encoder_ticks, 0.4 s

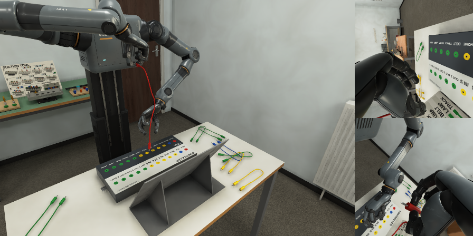R joints 85 80 -73 125 -52 57 137, 347 -31 550, 0 1 -100, -14 99 1, 1, tips 18 33 107, 25 56 109, 6 45 65, -13 42 58. L joints 12 63 -78 124 -16 -8 -18, 331 26 215, 67 -32 -67, 43 90 0, 36, tips 17 -21 124, 26 -73 125, 6 -73 125, -13 -41 67. Torso joints 903. Base. Camera 1103 -447 763, -68 57 -46, 63 77 2
3019,2953,1218,3470,1454,2695,3610,1,18,33,107,25,56,109,6,45,65,-13,42,58,2185,2770,1156,3455,1869,1958,1838,36,17,-21,124,26,-73,125,6,-73,125,-13,-41,67,903,0,0,2048

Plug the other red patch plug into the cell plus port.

3019,2954,1218,3470,1454,2695,3610,0,19,38,106,25,53,107,6,44,66,-13,43,58,2185,2770,1156,3455,1869,1958,1838,36,17,-21,124,26,-72,125,6,-73,124,-13,-41,67,903,0,0,2048
